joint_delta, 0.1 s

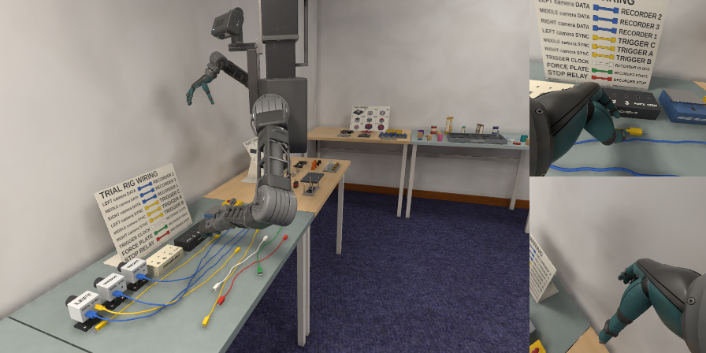R joints 111 89 -73 130 -90 91 -140, 399 -352 552, 0 0 -100, 100 0 0, 96, tips 15 -12 123, 21 106 124, 4 106 125, -13 107 122. L joints -7 55 -55 119 -15 -21 99, 300 85 50, -3 -64 -77, -100 8 -3, 14, tips 15 -27 124, 15 -67 125, 6 -43 74, -10 -40 66. Torso joints 495. Base. Camera 24 1303 681, 4 -95 -30, -100 -3 -4

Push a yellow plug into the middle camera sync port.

R500500500500500500499500 L501490496496498495496497t500497499i500504499m500500500r500500500 B500500500
